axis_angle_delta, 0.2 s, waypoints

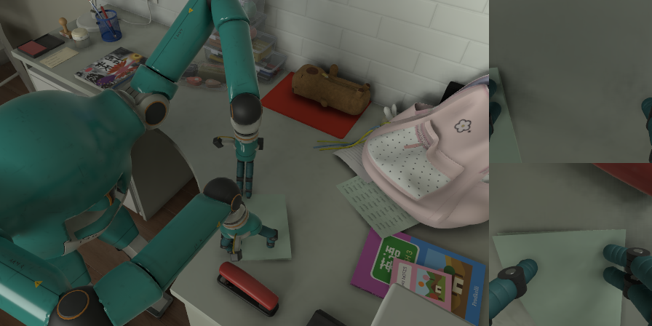R 483 155 27, 13 27 -95, -84 -49 -25, 59, tips 0 -39 145, 12 37 146, -12 38 146. L 339 337 26, -5 9 -99, -49 87 10, 126, tips 0 75 145, 12 -74 147, -12 -73 147. Camera 754 -259 829, -40 56 -73, 82 57 -1

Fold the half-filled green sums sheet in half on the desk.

right position: 0.1 0.1 -0.5; rotation: 0.68 -0.73 -0.02 0.5; gripper: 6.1; thumb: 0.0 0.0 0.0; index: 0.0 0.2 0.1; middle: 0.0 0.0 0.0
left position: 0.4 -1.3 1.1; rotation: -0.20 -0.14 0.97 2.0; index: 0.0 0.1 0.1; middle: 0.0 -0.1 0.0
